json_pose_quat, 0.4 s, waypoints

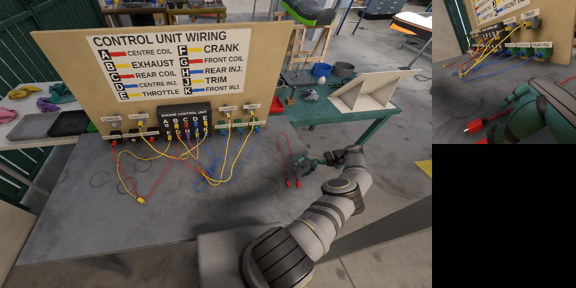R 375 -271 49, -42 70 -57, 85 52 1, 19, tips 12 18 105, 13 61 105, 5 37 62. Base. Head -8 49. Camera 17 146 706, 65 -9 -75, -14 -99 0
{"arm": {"position": [0.375, -0.271, 0.049], "rotation": [0.402, -0.433, -0.774, -0.229], "gripper": 0.019, "thumb": [0.012, 0.018, 0.105], "index": [0.013, 0.061, 0.105], "middle": [0.005, 0.037, 0.062]}, "base": [0.000, 0.000, 0.000], "head": [-0.141, 0.855]}

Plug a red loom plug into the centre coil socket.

{"arm": {"position": [0.375, -0.271, 0.039], "rotation": [0.402, -0.433, -0.774, -0.228], "thumb": [0.012, 0.018, 0.104]}}
